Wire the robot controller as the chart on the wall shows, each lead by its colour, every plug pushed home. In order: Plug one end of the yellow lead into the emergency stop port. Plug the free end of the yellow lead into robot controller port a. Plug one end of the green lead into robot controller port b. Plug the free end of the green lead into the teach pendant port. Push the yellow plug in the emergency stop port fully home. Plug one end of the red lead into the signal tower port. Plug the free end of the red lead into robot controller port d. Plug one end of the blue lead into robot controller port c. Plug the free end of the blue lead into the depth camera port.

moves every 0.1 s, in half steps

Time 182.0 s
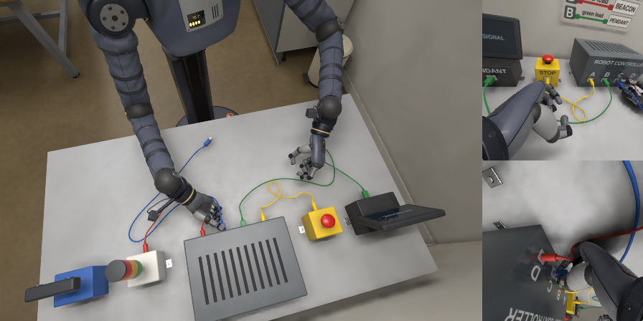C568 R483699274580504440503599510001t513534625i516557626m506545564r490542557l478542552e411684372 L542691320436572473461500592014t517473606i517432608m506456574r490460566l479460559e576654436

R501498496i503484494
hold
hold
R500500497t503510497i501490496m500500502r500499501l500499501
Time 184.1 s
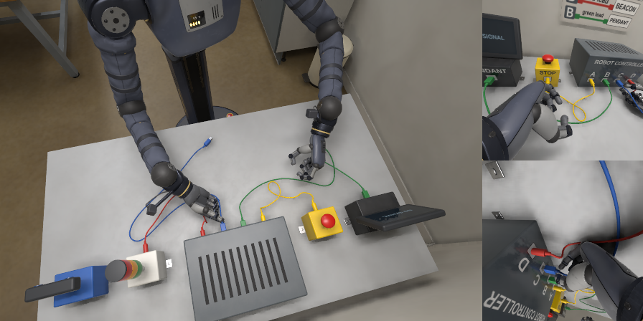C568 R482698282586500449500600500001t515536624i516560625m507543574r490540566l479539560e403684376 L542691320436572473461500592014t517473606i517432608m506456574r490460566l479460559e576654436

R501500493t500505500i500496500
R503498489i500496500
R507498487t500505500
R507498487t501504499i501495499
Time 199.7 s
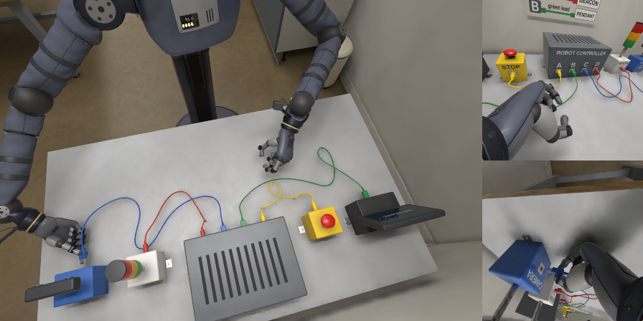C568 R380698258587501452502600505002t517534624i516558626m506544566r490542559l478541553e353646356 L516690327433572483475500597014t517473606i517432608m506456574r490460566l479460559e577655432

R504498490496500507500
R504498487496500507500
R503498489496500507500
R504500490
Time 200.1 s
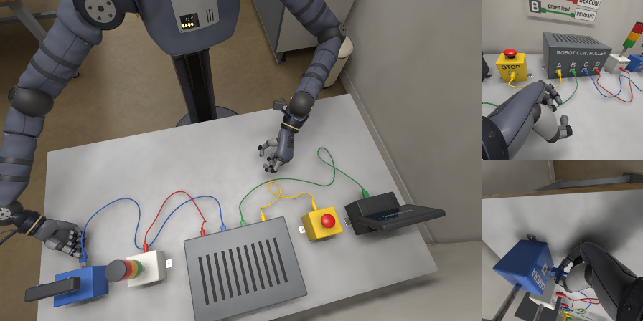C568 R380698256587504452497600502002t517534624i516558626m506544566r490542559l478541553e354646355 L516690327433572483475500597014t517473606i517432608m506456574r490460566l479460559e577655432

R503500491
R501500493
R501500493
R501500493
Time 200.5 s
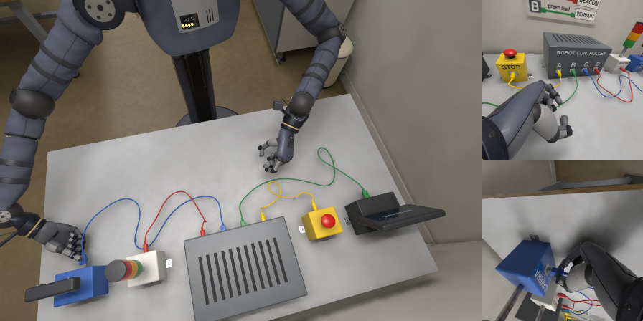C568 R381698254587504452496600502002t517534624i516558626m506544566r490542559l478541553e355646353 L516690327433572483475500597014t517473606i517432608m506456574r490460566l479460559e577655432

R503498491
R504498493
R504498493i501493497
R503500491t501507498i501491497
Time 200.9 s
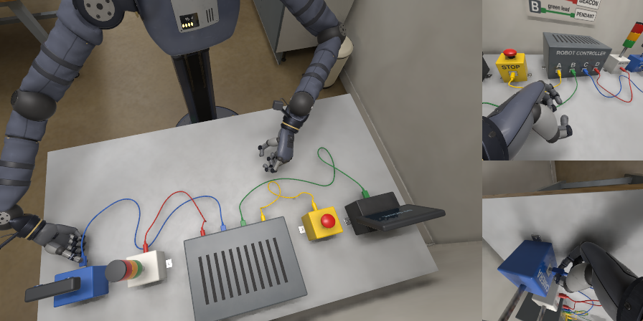C568 R381698253587505452496600502002t516534624i516558626m506544566r490542559l478541553e356646351 L516690327433572483475500597014t517473606i517432608m506456574r490460566l479460559e577655432

R500502492t502508498i501490497m500500499r500501499l500500499
R501502493t502510497i502489496m500501498r500501498l500501499
Rt502511497i502488496
R503498497t502513496i502487495m500501498r500501498l500501499
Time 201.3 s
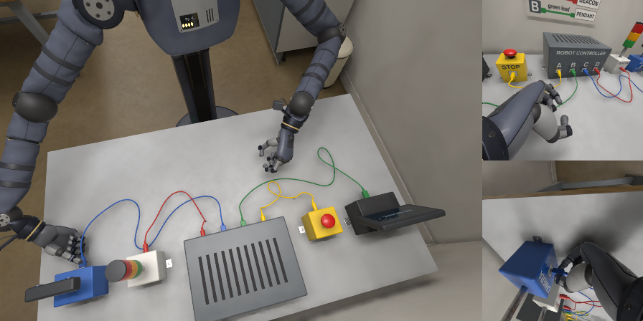C568 R381699252587504452496600502002t516534624i516557625m506545564r490542557l478542552e358646350 L516690327433572483475500597014t517473606i517432608m506456574r490460566l479460559e577655432

Rt503513496
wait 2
Rt501506498i501494498
R501500499t499500500i500500501
Rt500498500i500501500
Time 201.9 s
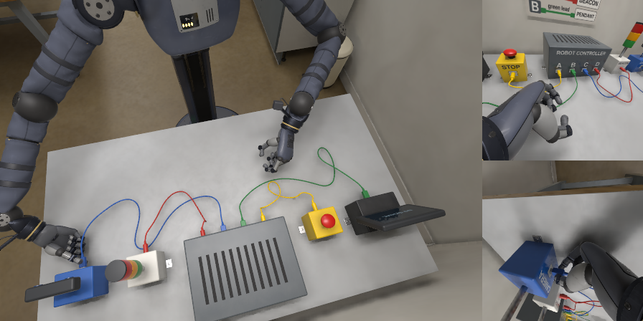C568 R381699252587504452496600502003t516534624i516558626m506545563r490543556l478542551e357646350 L516690327433572483475500597014t517473606i517432608m506456574r490460566l479460559e577655432

R500500500t500497500i500502499
R499498510499502499500t501496500i500503499
R496498521498504496500t500496500i499506500m500500502r500499502l500499501
R494500530497504494500t500498500i499506500m500497504r500497504l501498505e471496533
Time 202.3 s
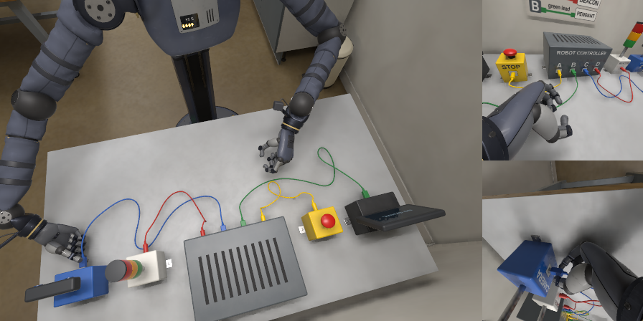C568 R381698254587503450497600501009t516530624i516562625m506545563r490543556l478542551e355646354 L516690327433572483475500597014t517473606i517432608m506456574r490460566l479460559e577655432

R495500528497504494500i499503500m500499504r500498506l500499503
R498500517i500501500m500499507r500499503l501498505
Rr500500502l501499504
Rt499500500m500501504r500500502
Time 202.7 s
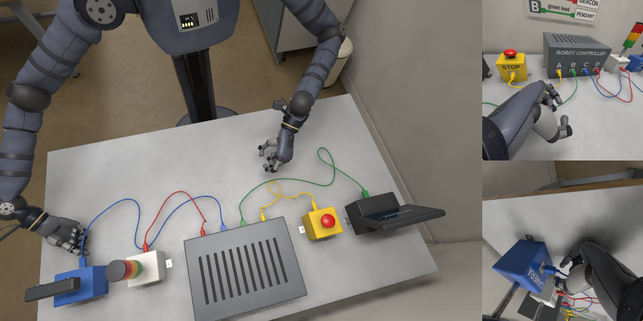C568 R380698258586500449500600500010t516529624i515565626m507543570r490541561l479539557e351645358 L516690327433572483475500597014t517473606i517432608m506456574r490460566l479460559e577655432

R500500500m500500502
Rt499504500i500495500m500500503r500500504l500500502
hold
R497500500t500504500i500494500
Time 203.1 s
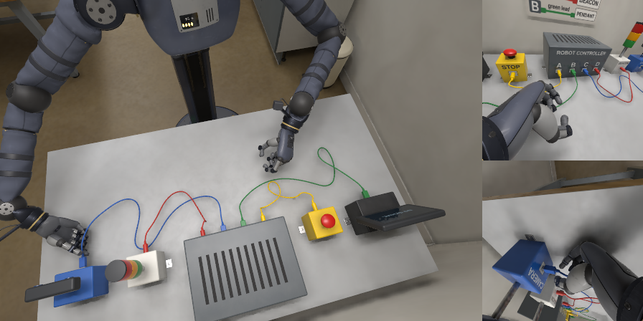C568 R380698258586500449500600500006t515532624i515562626m507544574r490540565l479539560e351645358 L516690327433572483475500597014t517473606i517432608m506456574r490460566l479460559e577655432

Rt501504500i501494500
Ri501494500
Rt500504500i501494500
R501498499t500504500i501494499
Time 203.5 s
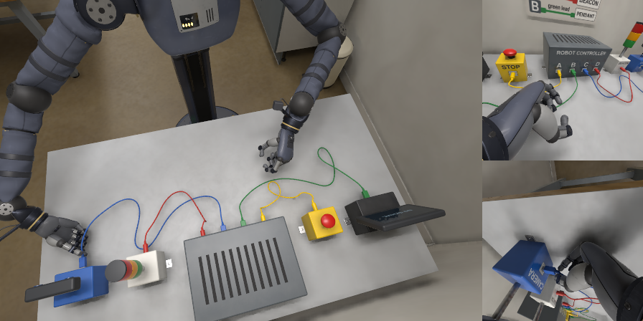C568 R380698258586500449500600500000t515535624i516556626m507544574r490541566l479539560e351645358 L516690327433572483475500597014t517473606i517432608m506456574r490460566l479460559e577655432

R504498493t500504500i500499499
R505496486t500505500
R507494484t501506500
R508496486t500502500
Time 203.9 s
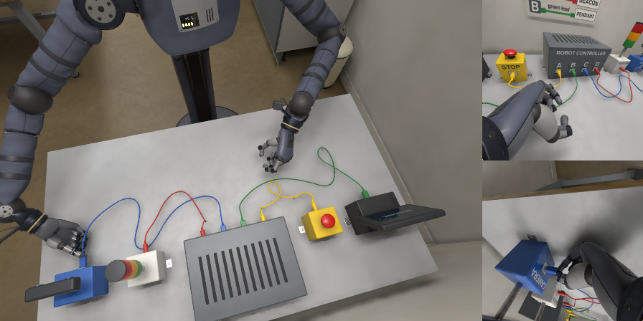C568 R380698256586501449500600501000t514539625i516557626m507544574r490541566l479539560e353646356 L516690327433572483475500597014t517473606i517432608m506456574r490460566l479460559e577655432

R504496484t501506498i501491498m500500499r500500499l500500499
R500498480t502507497i502489497m500500497r500500497l500500497
R504496482
R512494487t502509497i502489497m500500497r500500497
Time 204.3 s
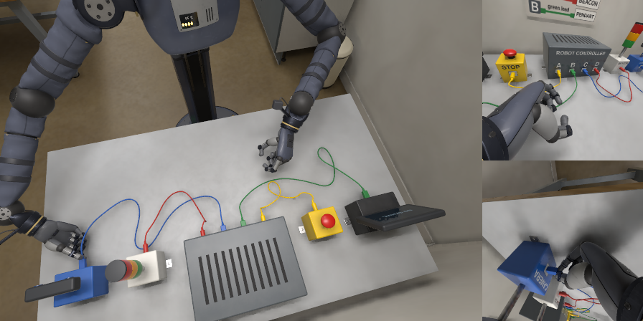C568 R380698254586501449500600501000t514539624i516556626m507544572r490540564l478539558e355646354 L515690327433572483475500597014t517473606i517432608m506456574r490460566l479460559e577655432

R508494488t502510497i502488496m500500497r500500497l501501498
R501496484t502512496i502487495m500500497l501501498
Rt502513496i502486495m500500497r500500497l501501498
R507496487t503514495i503485494m500500497l500500498
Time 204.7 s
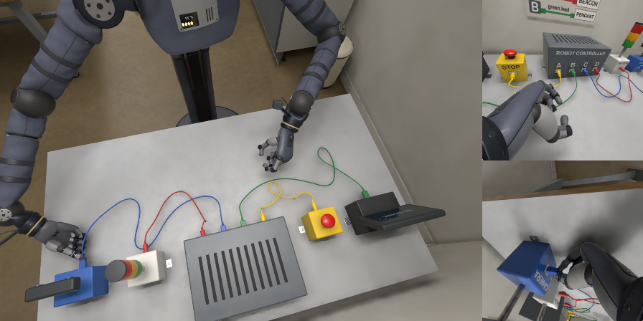C568 R380698254586501449499600501000t514539624i516556626m507544568r490541561l479540555e355646353 L515690328433572483475500597014t517473606i517432608m506456574r490460566l479460559e577655432

Rt503515495i503484494m500500497r500501497l500500498
hold
Rm500500497r500501498l500501498
hold
Rr500501499
